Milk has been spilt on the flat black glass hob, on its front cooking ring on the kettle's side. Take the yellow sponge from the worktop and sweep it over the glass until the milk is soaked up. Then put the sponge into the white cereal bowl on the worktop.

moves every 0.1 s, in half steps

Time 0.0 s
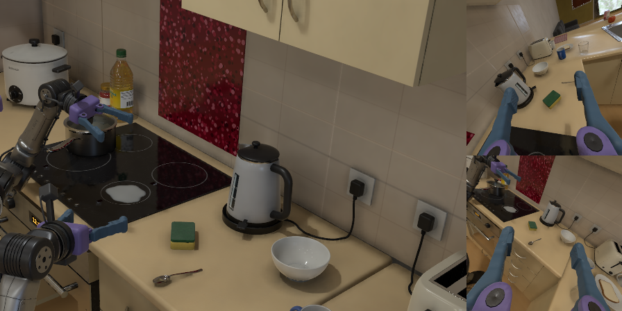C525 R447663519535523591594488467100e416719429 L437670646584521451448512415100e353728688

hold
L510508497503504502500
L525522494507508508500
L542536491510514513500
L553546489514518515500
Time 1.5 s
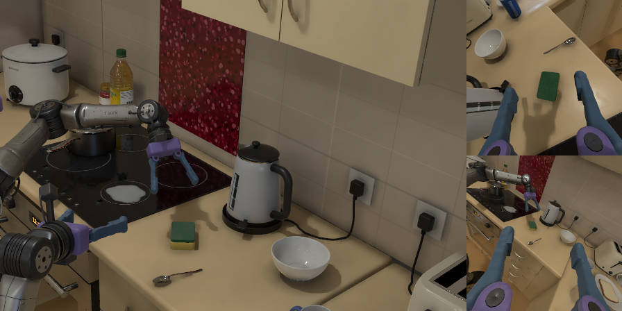C525 R447663519535523591594488467100e416719429 L477710639533572439409507459100e380686692

L532564487516518515500
L522560487513516512500
L516550489512514511500
L508542489510512510500
L503528492506508505500
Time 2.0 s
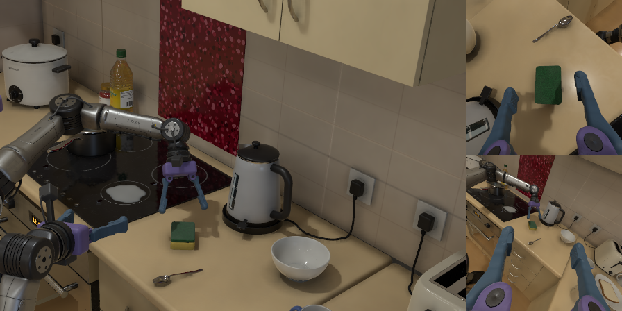C525 R447663519535523591594488467100e416719429 L482725635515581444404500473100e395679685

hold
L500502500
hold
L500500500502500501495
L501510498e502492497
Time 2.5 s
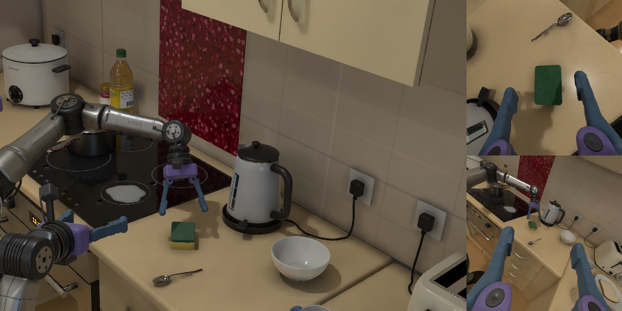C525 R447663519535523591594488467100e416719429 L482726635515582445404500474100e396679685

L501528496500500500500e504488495
L500540493
L500544493
L500544493
L502538494e509496494
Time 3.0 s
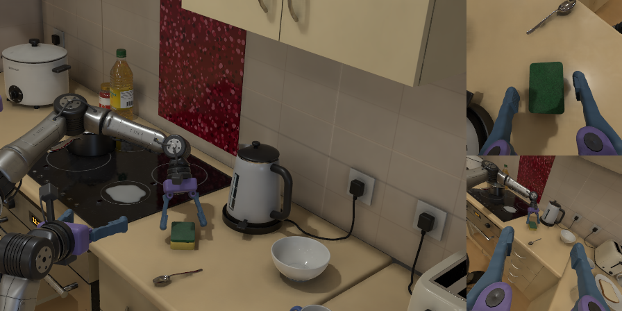C525 R447663519535523591594488467100e416719429 L482737633515582444403500474095e397678684

L502530494e510492493
L501522496500500500460e505498496
L500518497500500500460
L500512500500500500460
L500506500500500500460
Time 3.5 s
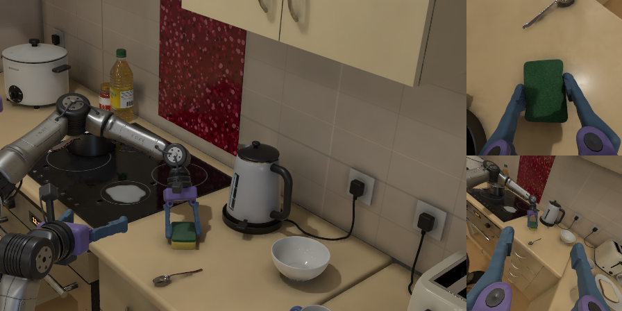C525 R447663519535523591594488467100e416719429 L482742632515582444403500474056e399678683

L500502500500500500477
hold
L500502500500500500496
hold
hold
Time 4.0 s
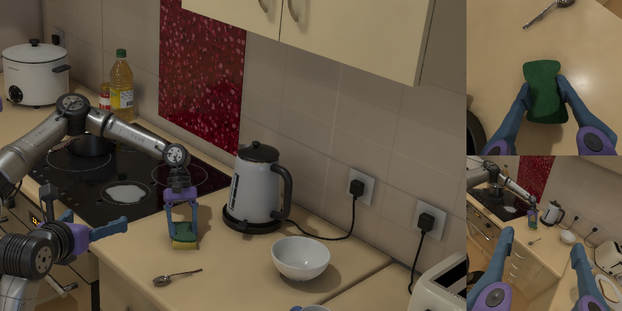C525 R447663519535522591594488467100e416719429 L482742632515582444403500474040e399678683

L499484504
L497464508
L489450514
L482446524
L477452535
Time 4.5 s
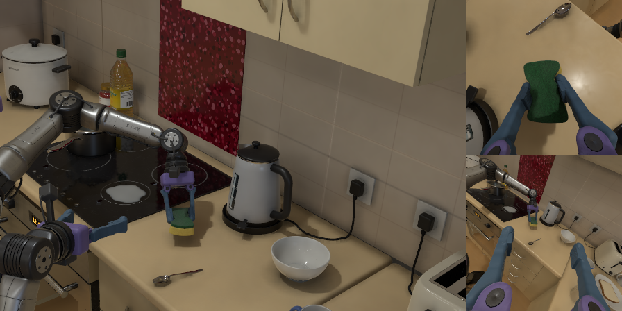C525 R447663519535522591594488467100e416719429 L479730637515582444403500474040e394676685

L475464536
L483480522
hold
hold
hold
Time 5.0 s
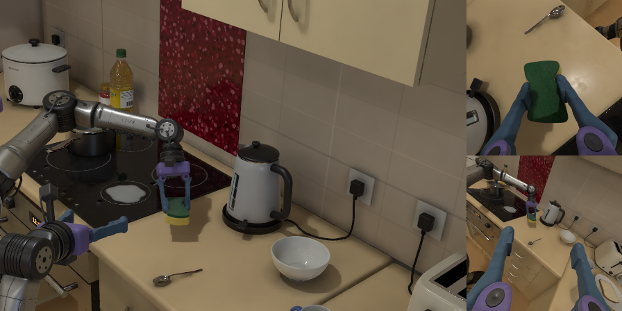C525 R447663519535523591594488467100e416719429 L477727641515582444403500474040e390678687

hold
hold
L500498503
L498498506500498500500
L498496509500494500500
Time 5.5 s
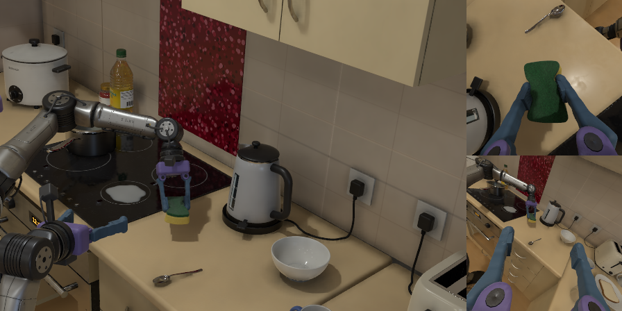C525 R447663519535523591594488467100e416719429 L476726642515582444404500473040e389678687

L499494512500492500500e488496503
L496492515500492500500e485494504
L495492516500490500500e482494504
L496492522500488500500e482494504
L495490524500486500500e478498506
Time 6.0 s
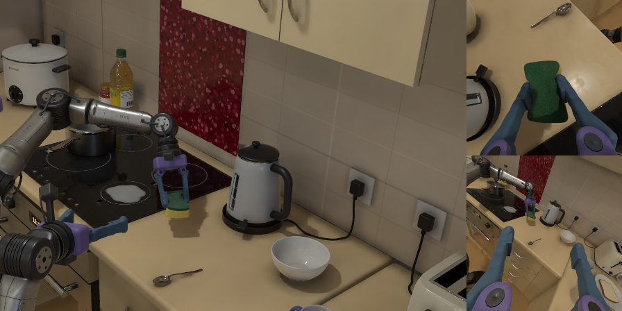C525 R447663519535522591594488467100e416719429 L475724647521582446407500463040e385677688

L494488525500486500500e474504508
L493488530502484501500e475502506
L492488531502484501500e472502507
L492488531500484500500e472504507
L492488531500482500500e472506507
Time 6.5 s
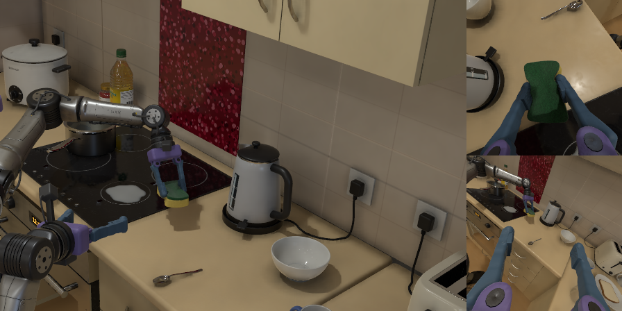C525 R447663519534522591594488467100e416719429 L473721655529582450414500449040e378678690

L490488530500482500500e472510507
L489488529500484500500e475510506
L490490530502484501500e476508505
L489490529502484501500e479508504
L490490527500486500500e478506503
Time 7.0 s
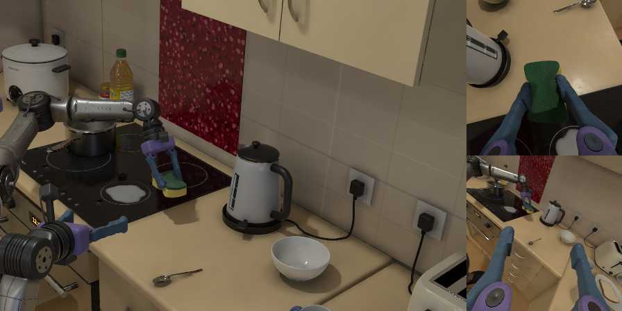C525 R447663519534522591594488467100e416719429 L470718663537582456423500436040e371681692

L490490527500486500500e476500502
L486490529502484501500e473488500
L483488537502480501500e465476497
L475488546500474500500e455472494
L469488555500468500500e448478493
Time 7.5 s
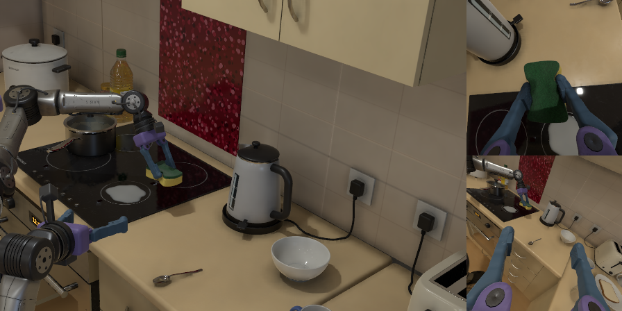C525 R447663519535522591594488467100e416719429 L465715674545582464438500422040e362677691

L466486559500466500500e446480492
L462488564502462501500e443484490
L454494568502458501500e437490488
L448500566500456500500e435496487
L447506565500456500500e437506488
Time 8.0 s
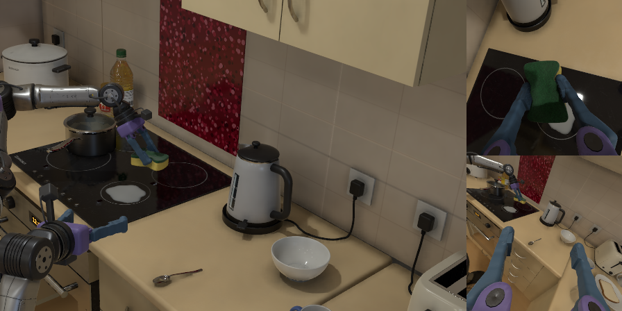C525 R447663519534522591594488467100e416719429 L452713692556581484473500404040e345674688

L447514558502458501500e441516489
L453520547502462501500e450522490
L457524538499466502500e459526492
L463526530499470502500e465530494
L472528521502474501500e472534497
